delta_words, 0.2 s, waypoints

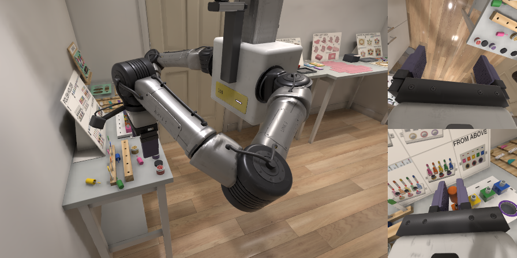R -349 482 947, -99 13 4, 5 0 100, 19. L -131 316 442, 0 100 0, -47 0 88, 94. Base. Camera 601, 0 53 85, 100 0 0

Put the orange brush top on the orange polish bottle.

R left 2 down 10 close 7 L right 0 B500500500
